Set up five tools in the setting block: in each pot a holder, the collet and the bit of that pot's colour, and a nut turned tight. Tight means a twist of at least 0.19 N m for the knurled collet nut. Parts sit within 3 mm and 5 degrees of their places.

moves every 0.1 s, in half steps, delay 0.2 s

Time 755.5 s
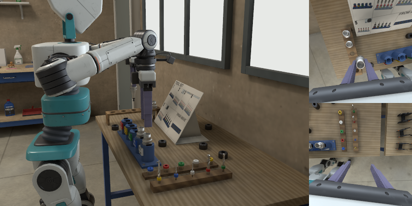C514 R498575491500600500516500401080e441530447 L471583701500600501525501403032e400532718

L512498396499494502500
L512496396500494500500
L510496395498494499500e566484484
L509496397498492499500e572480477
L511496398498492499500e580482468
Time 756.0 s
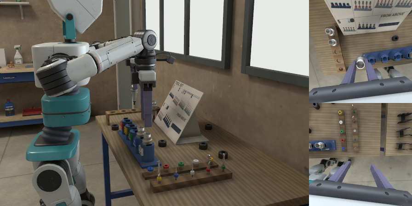C514 R498575491500600500516500401080e441530447 L474582673500600501532501405032e415529716

L512498396497494501500e583480461
L512496396498494499500e581478456
L511496398500494500500e583480447
L511498398500494500500e582484440
L511500398498492499500e575486435
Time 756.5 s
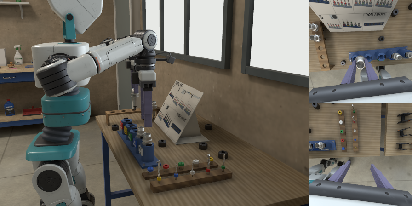C514 R498575491500600500516500401080e441530447 L477582644500600500538500408032e437524707

L511508398498492499500e571492431
L510516404498494499500e563496428
L508530424498494499500e547504440
L505542450e531516461
L504540477498498499500e515516481
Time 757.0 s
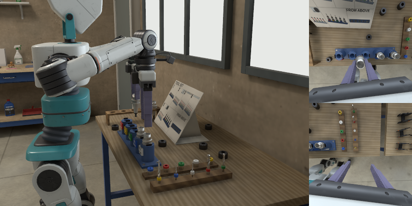C514 R498575491500600500516500401080e441530447 L480584616500600501544501410032e459521687

L502526496
L499512502
hold
hold
L500496500
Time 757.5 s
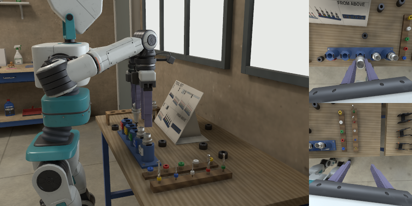C514 R498575491500600500516500401080e441530447 L481593609500600500546500411032e463524682

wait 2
L496530498
L492566499
L494578499
L498572499
L498556499
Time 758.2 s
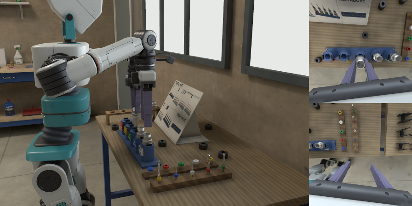C514 R498575491500600500516500401080e441530447 L480601609500600500546500411032e463528682

L497536501
L500520500
L500512500
L500506500
L500506500502502501500
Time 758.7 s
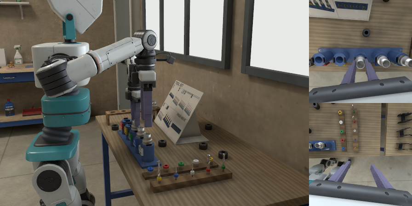C514 R498575491500600500516500401080e441530447 L480615609500600500546500411032e464536682

L500506500502514501500
L500506500502530501500
L497506501501536503500e503494499
L497506501500536500500
L497506501500538500500
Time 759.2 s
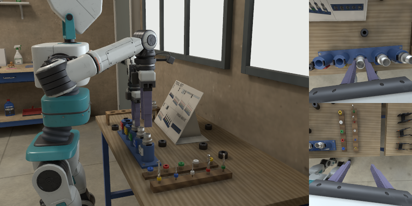C514 R498575491500600500516500401080e441530447 L480615609500600500536500407032e464536681

L497506501502538501500
L498504499502536501500
L500504500500536500500
L500502500500536500500
L500498500500534500500
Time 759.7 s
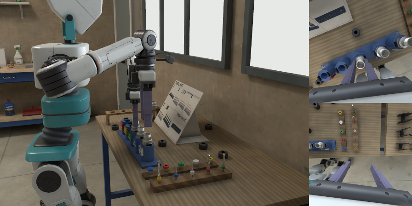C514 R498575491500600500516500401080e441531447 L480615609500600500502500400032e464536681

L500496500500520500500
hold
L500496500500500500500
hold
hold
hold
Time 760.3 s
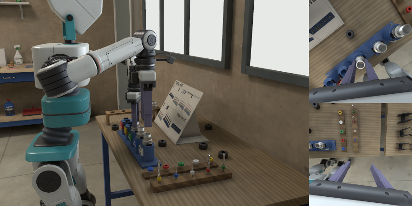C514 R498575491500600500516500401080e441531447 L480616609500600500481500402032e464536681

hold
L499500502
L499506502500498500522
hold
L499504502502500501500
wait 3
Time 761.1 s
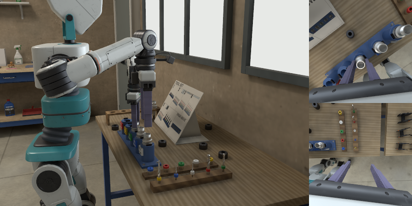C514 R498575491500600500516500401080e441531447 L480617609500600500482500402049e464536681

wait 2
Re498490499 L499470502
L500440511
L501432536500496500500
L502436564500494500500
L504446583500492500500
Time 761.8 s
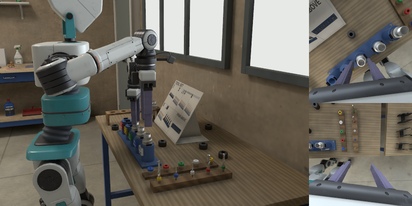C514 R498575491500600500516500401080e441529447 L480610610500600500482500402054e463532683

L504460594500492500500
L503472600500492500500
L504480603502490501500e425492560
L504484603502490501500e428496549
L504488603502492501500e428502542
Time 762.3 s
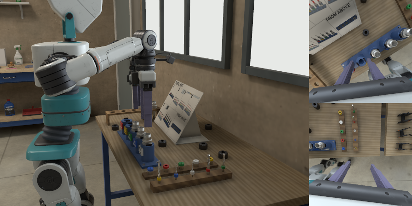C514 R498575491500600500516500401080e441530447 L481597633501600499489499401054e447527701

L506490604502492501500e428502538
L503492605502492501500
L503494605502492501500
L506494604502490501500
L504496603502490501500
